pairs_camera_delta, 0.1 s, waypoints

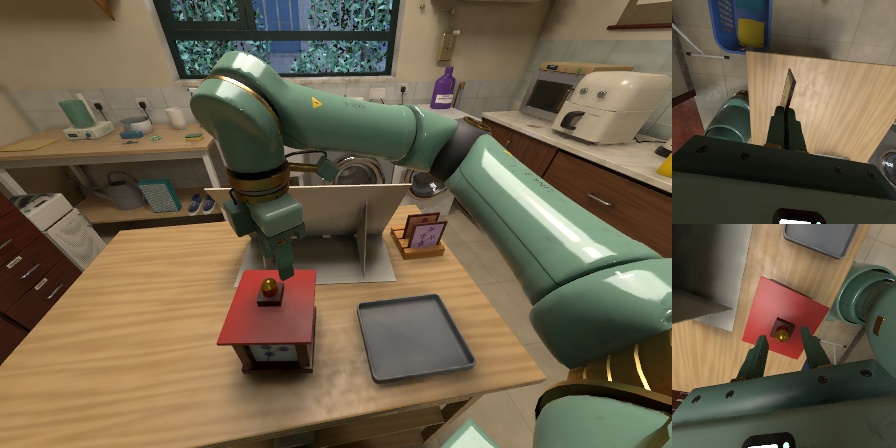R -89 54 356, -1 79 62, 61 49 -62, 45. L -582 96 255, 0 78 62, -1 -62 78, 3. Base. Head -31 38. Camera 501, 0 -79 -62

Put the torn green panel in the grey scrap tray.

R: position x=+66 y=-25 z=+2 rotation rx=+0.0 ry=-0.3 rz=-0.4 | L: position x=+1 y=-1 z=+0 rotation rx=-0.1 ry=-0.4 rz=+0.4 grip=-3 | base forward=+0 left=+0 turn_left=+0.1 | head pan=+0.6 tilt=+0.1
